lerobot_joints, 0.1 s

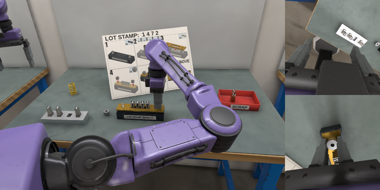R joints 139 94 55 105 -40 -133 -4, 408 -496 67, 0 1 -100, -91 41 1, 24. L joints 138 -14 33 40 29 -120 73, 557 -6 249, 0 0 -100, 0 -100 0, 94. Torso joints 631. Camera -242 -290 519, 84 -19 -52, -25 -97 -5
{"right_j1.pos": 139.3, "right_j2.pos": 93.7, "right_j3.pos": 55.5, "right_j4.pos": 104.9, "right_j5.pos": -39.7, "right_j6.pos": -132.7, "right_j7.pos": -4.4, "right_grip.pos": 25, "left_j1.pos": 138.0, "left_j2.pos": -13.9, "left_j3.pos": 32.7, "left_j4.pos": 40.0, "left_j5.pos": 28.9, "left_j6.pos": -120.4, "left_j7.pos": 72.7, "left_grip.pos": 100, "t1.pos": 630.7}

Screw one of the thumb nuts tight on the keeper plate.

{"right_j1.pos": 138.7, "right_j2.pos": 93.3, "right_j3.pos": 55.8, "right_j4.pos": 104.7, "right_j5.pos": -39.5, "right_j6.pos": -132.8, "right_j7.pos": 5.7, "right_grip.pos": 22, "left_j1.pos": 138.1, "left_j2.pos": -13.8, "left_j3.pos": 32.7, "left_j4.pos": 40.1, "left_j5.pos": 28.8, "left_j6.pos": -120.3, "left_j7.pos": 72.7, "left_grip.pos": 100, "t1.pos": 630.7}
